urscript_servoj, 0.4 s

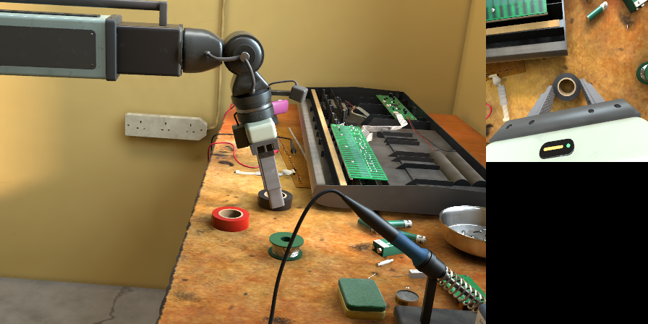R joints 37 80 0 -74 0, 584 -406 785, 22 -16 -96, -60 -80 -1, 61. Torso joints 531. Camera -146 -1089 1161, 66 69 -31, 74 -67 6
servoj([0.6532, 0.080, 0.0066, -1.2903, -0.0043])
rq_move(114)
set_torso([0.531])

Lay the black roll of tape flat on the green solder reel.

rq_move(137)
set_torso([0.552])
